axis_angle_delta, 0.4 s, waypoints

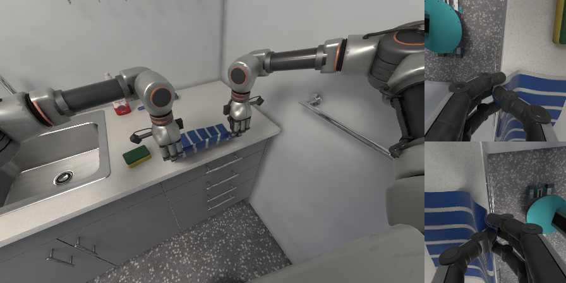R 569 -241 253, 1 0 -100, -98 -20 -1, 0, tips 0 -8 145, 23 -2 145, 0 9 148, -23 -3 146. L 519 10 253, 1 0 -100, 98 20 1, 0, tips 0 7 145, 23 4 143, 0 -9 149, -23 3 144. Base. Camera 127 -23 683, 68 -19 -71, -27 -96 0

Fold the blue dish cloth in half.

right position: 5.5 1.1 -1.0; rotation: -0.01 0.50 0.87 0.9; thumb: 0.0 0.9 -0.4; index: 0.0 0.0 0.0; middle: 0.0 -1.0 -0.4; ring: 0.0 -0.2 -0.1
left position: 5.0 1.1 -1.0; rotation: -0.29 0.27 0.92 0.9; thumb: 0.0 -1.2 -0.6; index: 0.0 0.1 0.0; middle: 0.0 1.4 -0.6; ring: 0.0 0.2 -0.1
base: 0.0 0.0 0.0
